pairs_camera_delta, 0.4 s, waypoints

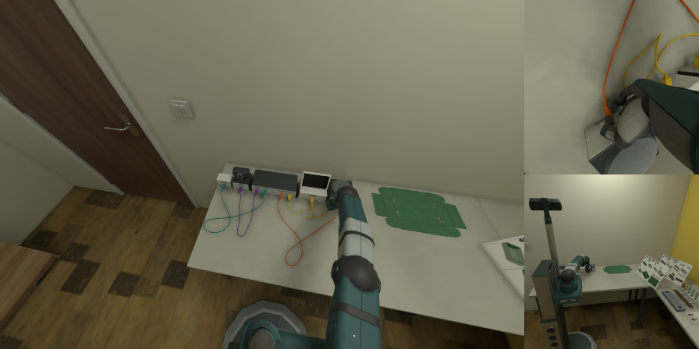R 404 159 929, 69 12 72, -70 35 62, 1, tips 18 34 107, 19 56 107, 7 44 67. Base. Head 100 54. Camera 878, 0 -59 -81

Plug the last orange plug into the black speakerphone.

position x=+1 y=-2 z=+1 rotation rx=+0.1 ry=+0.0 rz=+0.0 grip=-1 thumb thumb_x=+0 thumb_y=+5 thumb_z=-2 index index_x=+0 index_y=-5 index_z=-2 middle middle_x=+0 middle_y=+0 middle_z=-3 | base forward=+0 left=+0 turn_left=+0.0
